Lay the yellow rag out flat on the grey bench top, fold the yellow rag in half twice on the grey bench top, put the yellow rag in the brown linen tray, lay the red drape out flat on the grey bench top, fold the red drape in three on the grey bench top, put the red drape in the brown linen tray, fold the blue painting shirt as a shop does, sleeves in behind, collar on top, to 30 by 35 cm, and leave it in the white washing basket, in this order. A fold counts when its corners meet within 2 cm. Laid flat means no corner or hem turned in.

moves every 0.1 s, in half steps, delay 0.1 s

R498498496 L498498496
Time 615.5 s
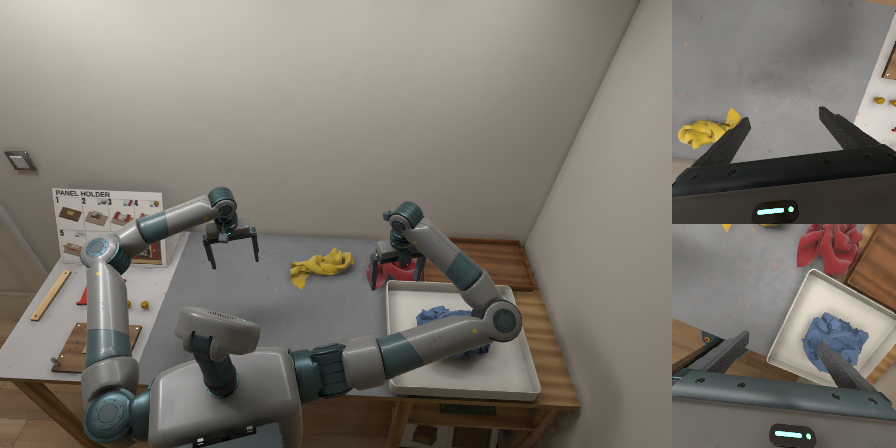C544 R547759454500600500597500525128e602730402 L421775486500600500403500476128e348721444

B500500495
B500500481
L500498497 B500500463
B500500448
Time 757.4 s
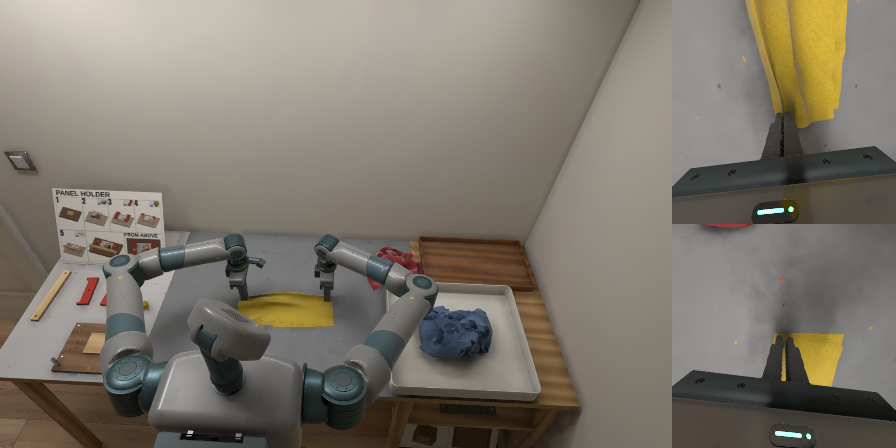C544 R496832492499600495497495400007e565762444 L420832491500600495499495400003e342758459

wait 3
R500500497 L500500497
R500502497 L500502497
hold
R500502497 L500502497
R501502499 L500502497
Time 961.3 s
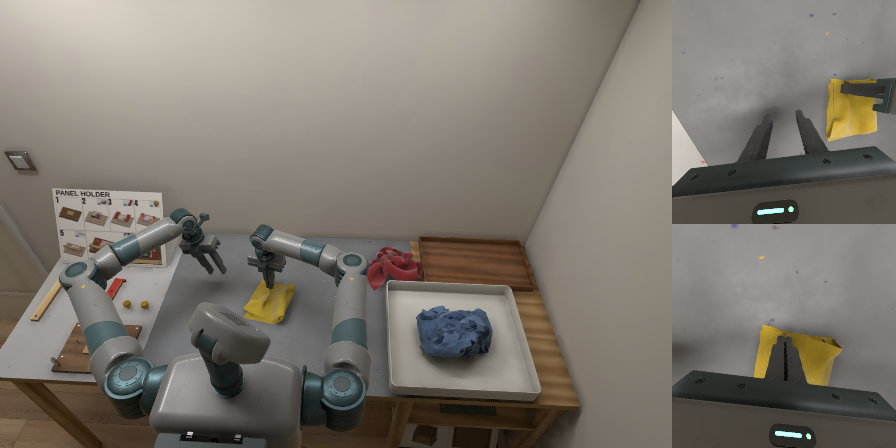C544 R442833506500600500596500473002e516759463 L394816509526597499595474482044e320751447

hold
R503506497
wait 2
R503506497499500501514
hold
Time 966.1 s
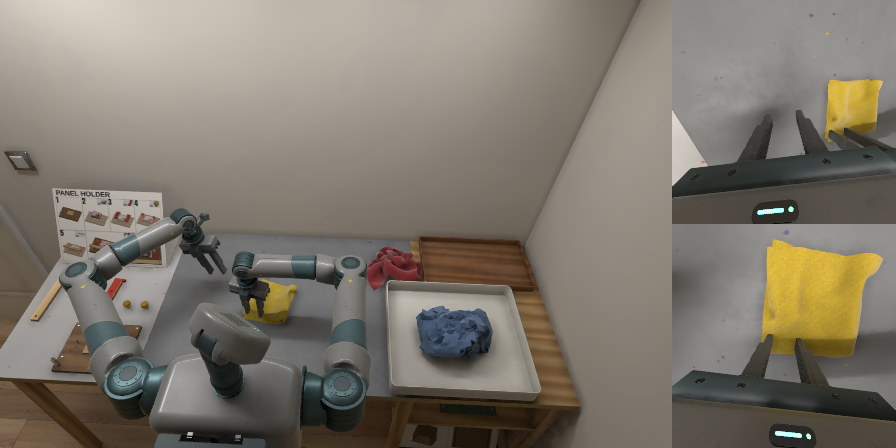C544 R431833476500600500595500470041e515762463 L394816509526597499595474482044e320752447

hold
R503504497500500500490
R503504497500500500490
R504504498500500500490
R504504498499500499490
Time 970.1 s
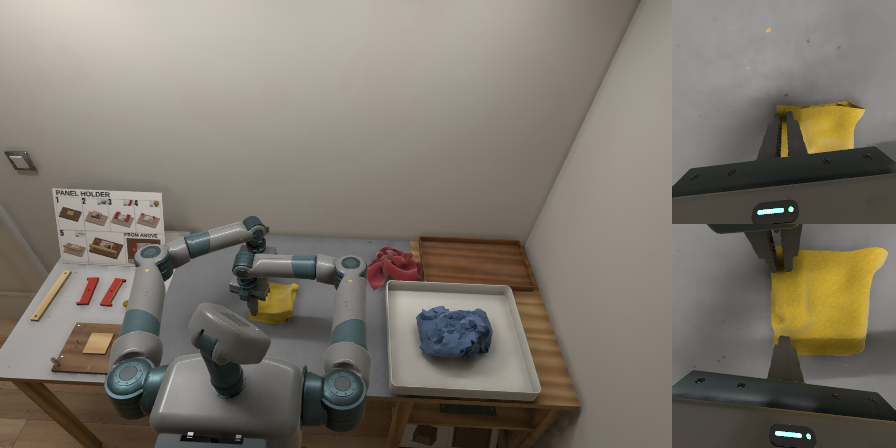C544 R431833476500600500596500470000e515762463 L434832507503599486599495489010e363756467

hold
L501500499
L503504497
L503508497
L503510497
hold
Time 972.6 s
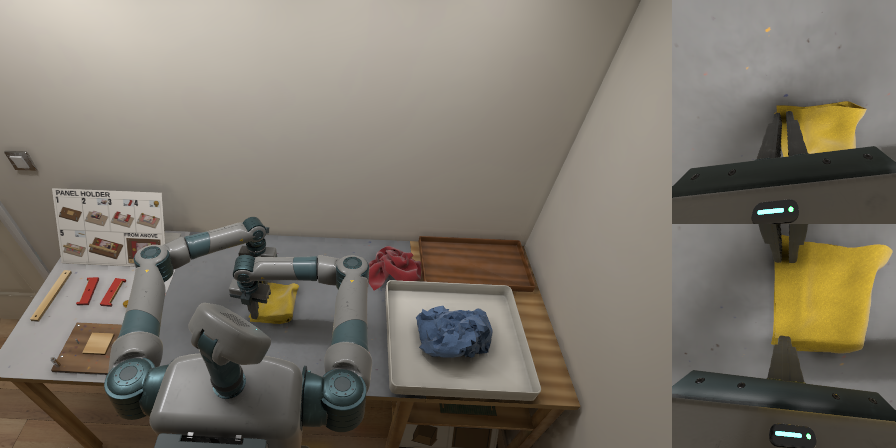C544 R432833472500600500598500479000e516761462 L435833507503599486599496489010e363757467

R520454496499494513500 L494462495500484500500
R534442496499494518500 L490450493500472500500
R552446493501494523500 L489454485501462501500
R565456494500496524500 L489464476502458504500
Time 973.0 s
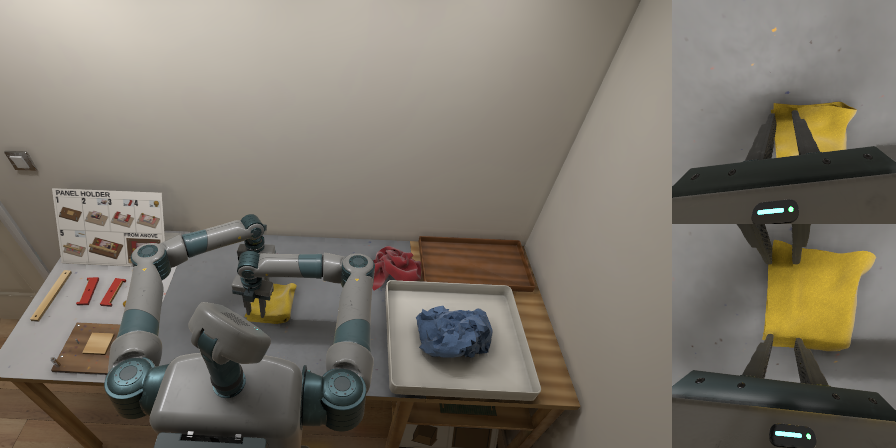C544 R435826472493600500598507482040e526759461 L434827506504599487600495499030e360753467

R573470496501498523500 L491476468503456506500
R578480498501498523500 L491484465506454505500
R578488498501498523500 L492490461507454504500
R578492498500498521500 L495492458507454504500
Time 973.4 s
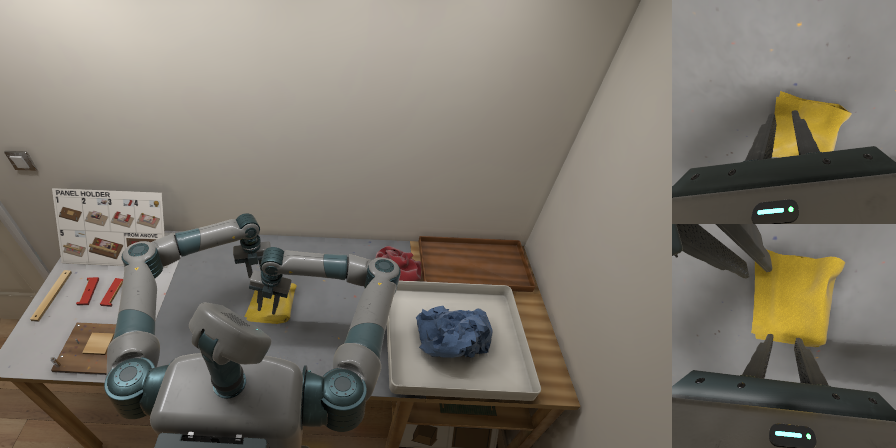C544 R445821471482598501597518484040e541760457 L432824502505599490598497521030e356752466

R574492499501498520500 L495494458506454503500
R569492501501498520500 L496494456506454503500
R562494503501498520500 L495494455503454503500
R554496503502498518500 L496496453503454503500
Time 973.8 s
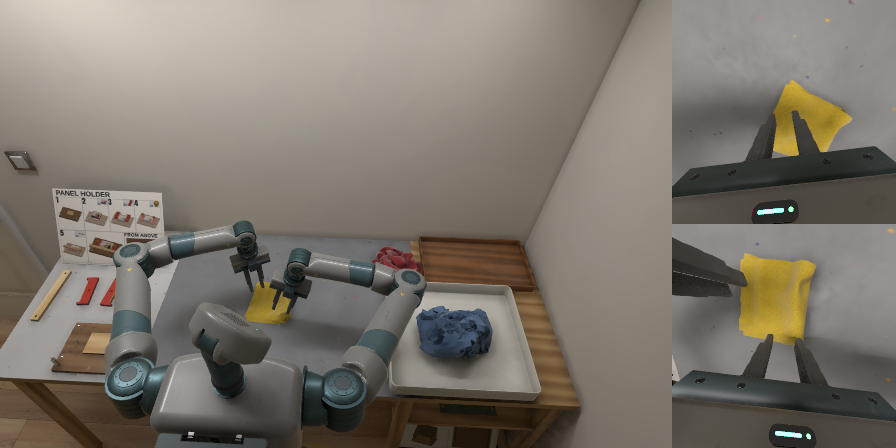C544 R457820472470595501594530485040e559762449 L431823496505600495589498545030e350751464

R548500506501498517500 L498500452503454503500
R546500509502498515500 L500504449503454503500
R546502512501498514500 L502506448503454503500
R545502513502498513500 L504508445503454503500
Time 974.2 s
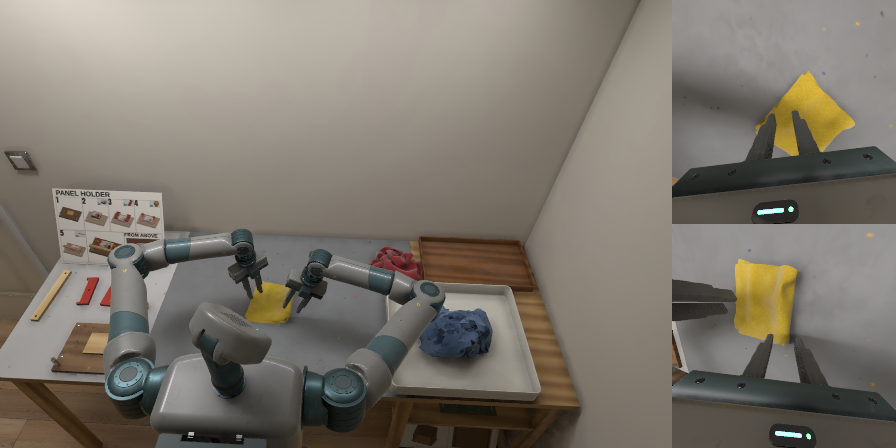C544 R467820473459591501590540487040e573766438 L431823487504600499572498569030e347751463

R543502515501498514500 L506508446503454503500e500502500
R540504515501498514500 L507510447503454503500
R538506518502498515500 L509512451503454503500
R532508518502498515500 L510514453503454503500
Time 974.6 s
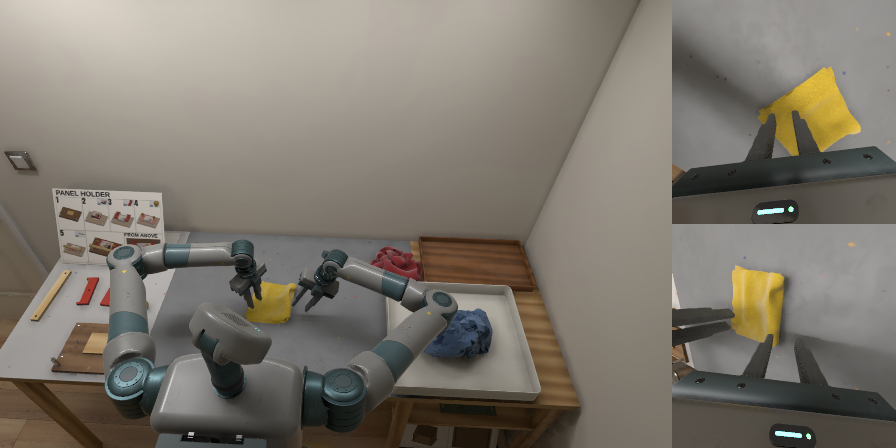C544 R473820475453588501588547488040e579767433 L432824480503600502555497584030e347752463

R527510521502500518500 L509518457503454503500
R521512522502500521500 L505520464503456503500
R512514519502500521500 L502520474503462500500
R505514518502500518500 L501518484503472500500
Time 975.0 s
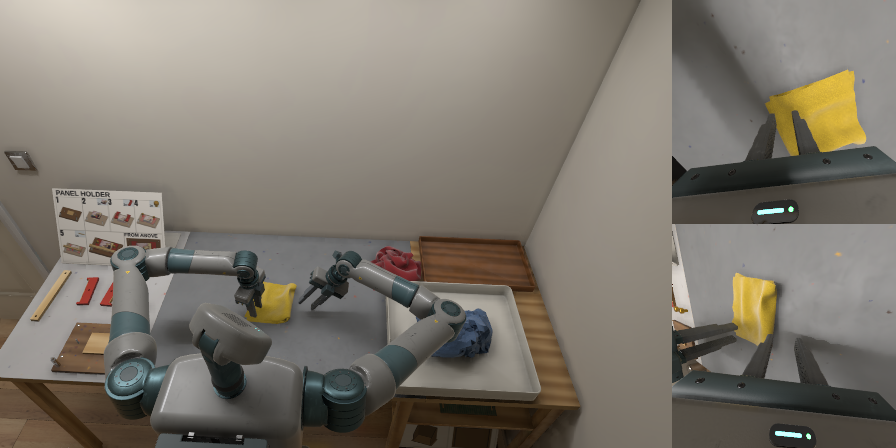C544 R478822479443582502582557489040e584771426 L434828472500600504529496596030e349755463

R501514514501500517500 L505516488501480499500e504558493
R499514513501500517500 L505514491501484499500e509622478
R498512514501500517500 L498516493501484499500e510658466
R496514510501500517500 L491518498501484499500e508638464
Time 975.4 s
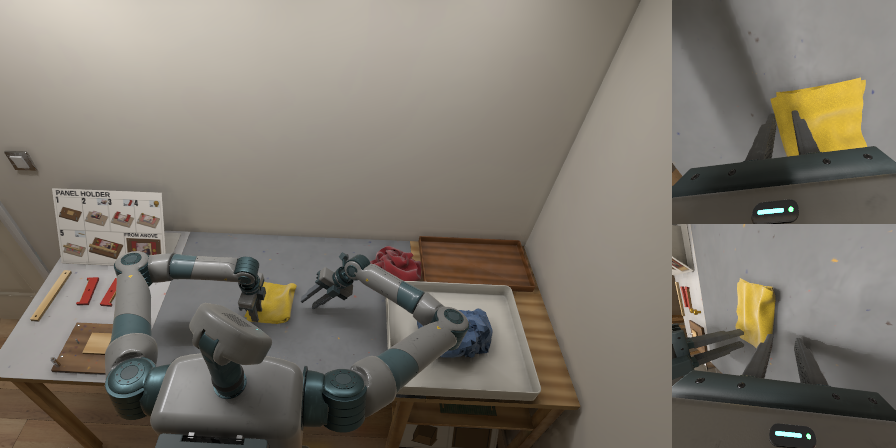C544 R479825482435576502576565489040e585775423 L435830471501600505517495598030e350769461

R495512509501500514500 L490516499501486501500
R496508504 L494508500501492501500e505544486
hold
hold
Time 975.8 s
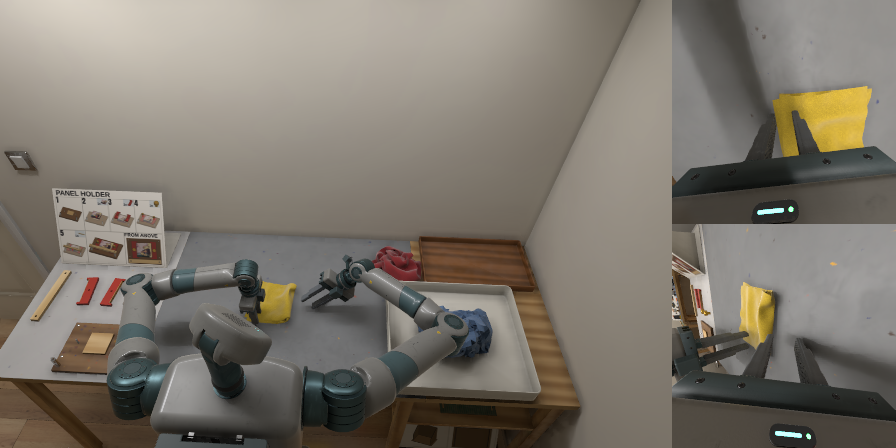C544 R478827483430571502571570490040e585778421 L434832471500600506510494599030e350780457

R499500499501502501500
hold
hold
R499498499500500500500
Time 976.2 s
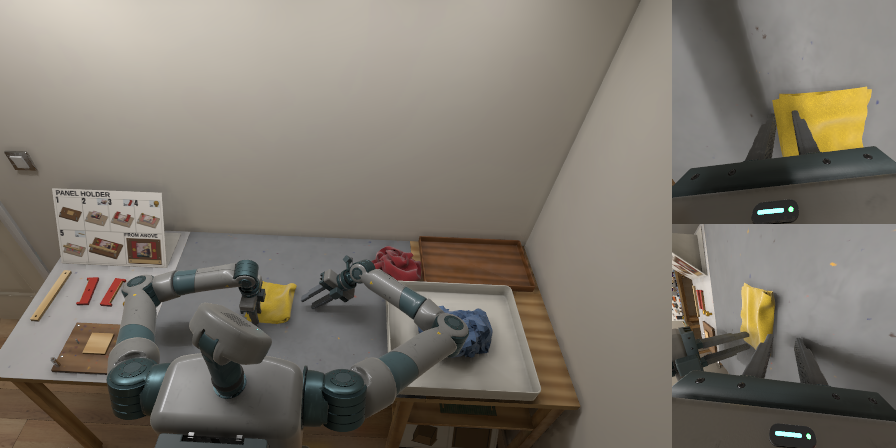C544 R478827484429571503570570490040e585778421 L434833471500600506510494599030e351781457

hold
hold
L497500497
hold
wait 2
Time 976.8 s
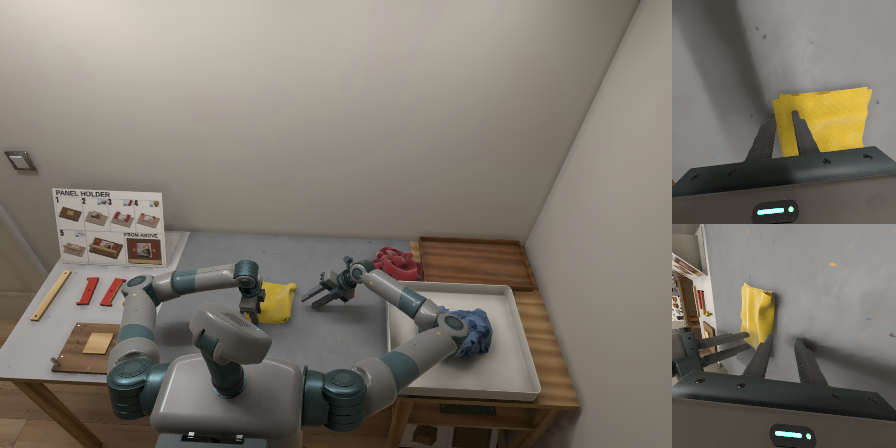C544 R478827484429571503570570490040e585778421 L433833471500600506510494599030e350781457

L494496500
L490494502
L485492502501500499500
L479492502
L476496503
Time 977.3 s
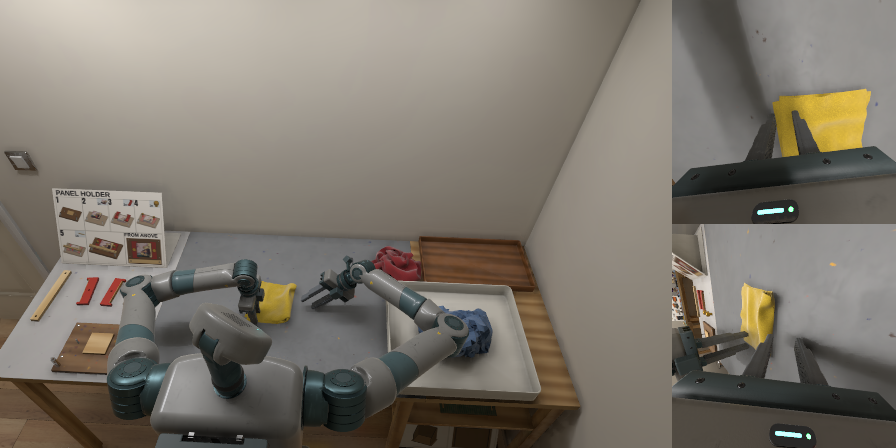C544 R478827484429571503570570490040e585778421 L432832471500600506510494599030e349780457

L475500504
L480504504
L487506502
R500498497
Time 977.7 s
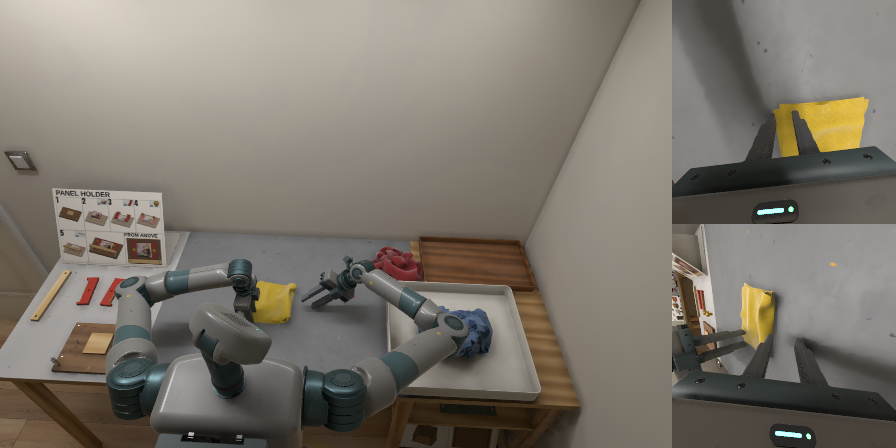C544 R478827484429571503570570490040e585778421 L429832472500600507510493599030e346780455

hold
L499500499
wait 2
L499500499
L499502499
hold
L499504499
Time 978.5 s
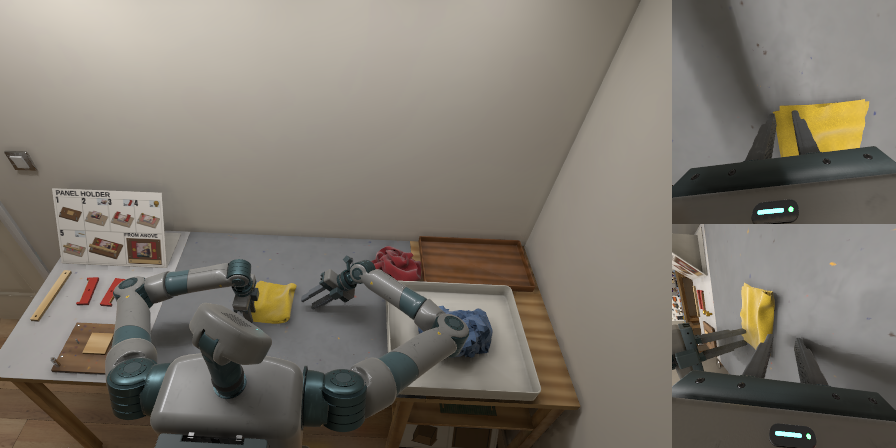C544 R478827483429571503570570490040e585778421 L428833472501600507510493599030e345780455

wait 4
L499504499500500500495
hold
hold
hold
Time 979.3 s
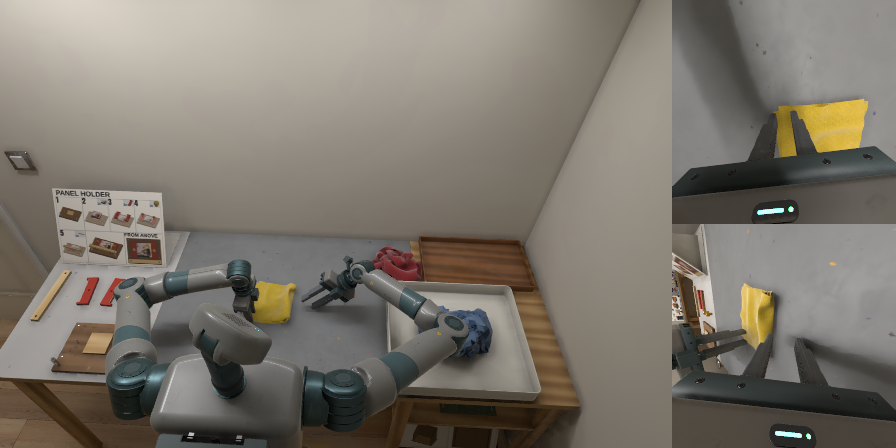C544 R478827483429571503570570490040e585778421 L428833473501600507510493599025e345780455

hold
hold
L497504497499500499494
hold
hold
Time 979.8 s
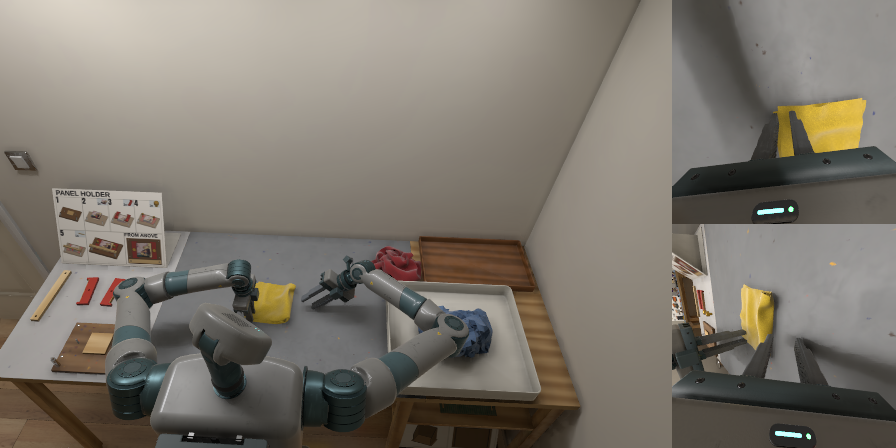C544 R478827483429571503570570490040e585778421 L428833473501600507510493599020e345780455

hold
L498504496499500501500
hold
hold
hold
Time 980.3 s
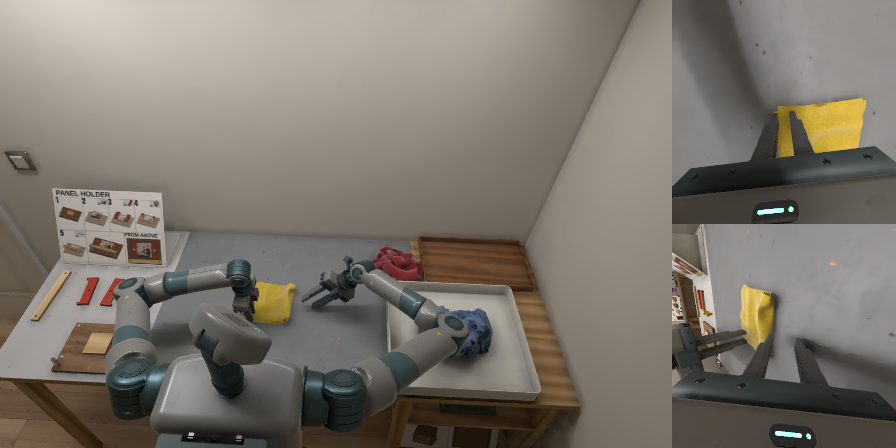C544 R478827483429571503570570490040e585778421 L428833473501600507510493599020e345780455

L499492499
L499486499
L499472499497500500500
L500460500
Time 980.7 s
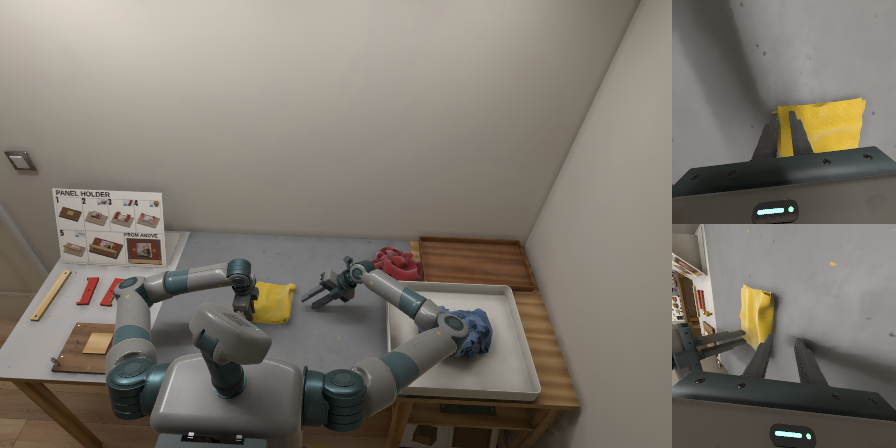C544 R478827483429571503570570490040e585778421 L428832473500600506510494599019e345779455

L499500499500500500500
L498514496
hold
hold
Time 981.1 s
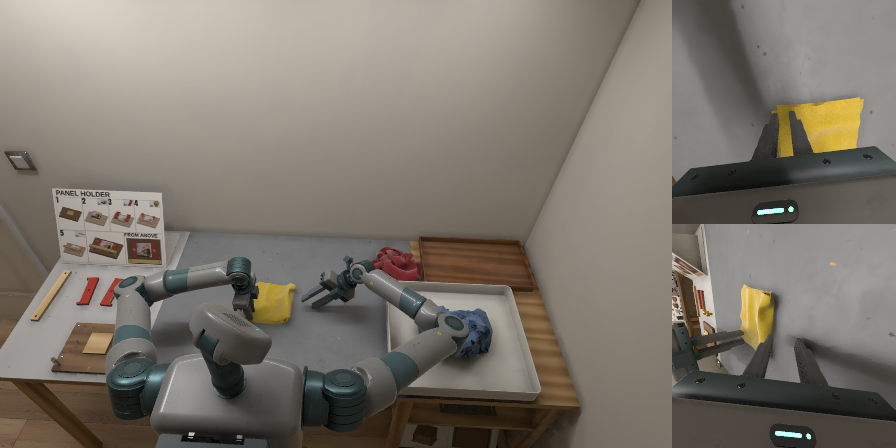C544 R478827483429571503570570490040e585778421 L428831473500600506510494599019e345780455

hold
L499492499500500500503
L499484499
L500470500
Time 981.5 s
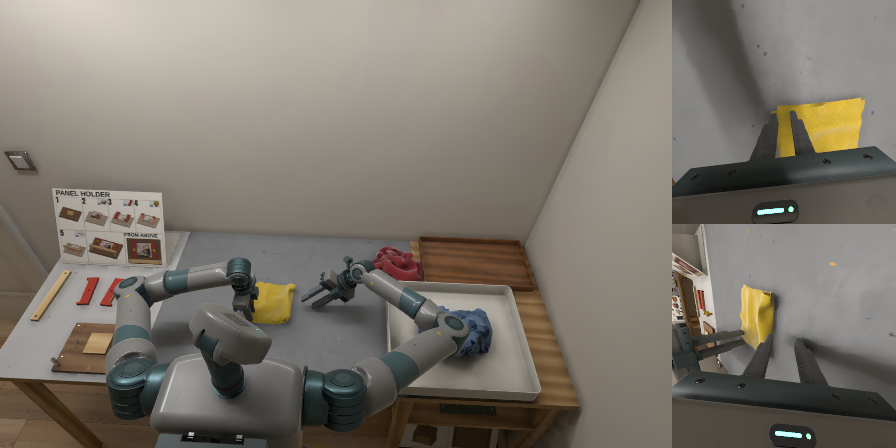C544 R478827483429571503570570490040e585778421 L428831473500600506510494599022e345779456

L500462500
L501464499
L503470500
hold
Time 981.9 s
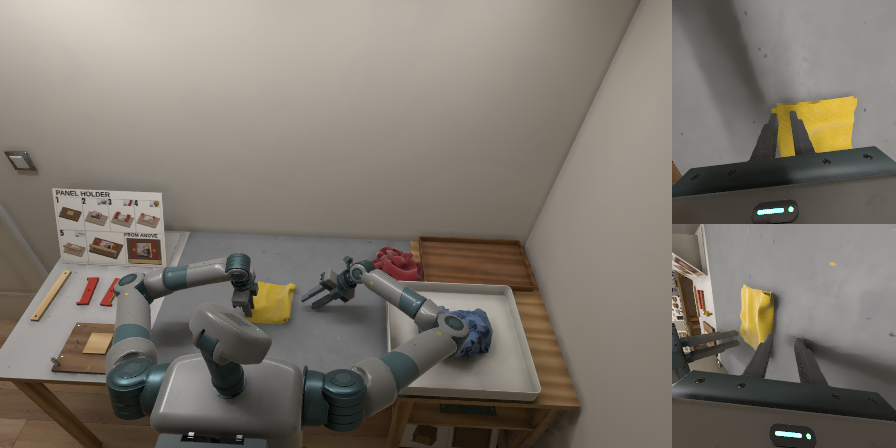C544 R478827483429571503570570490040e585778421 L428826473500600506510494599022e346777457

hold
L499496499
hold
hold
L507494504497500497540
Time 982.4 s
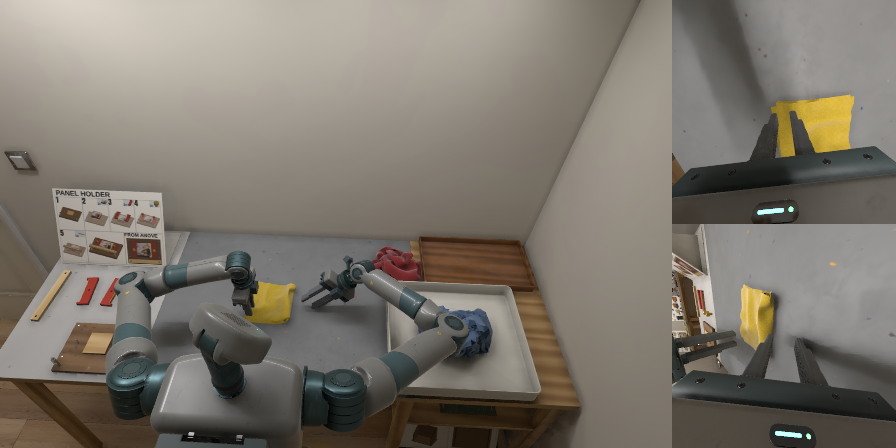C544 R478827483429571503570570490040e585778421 L428824473500600506510494599022e346776457

L520490510495498493540
L541482524492498488540
L558478531492498482540
L570474536492498479540
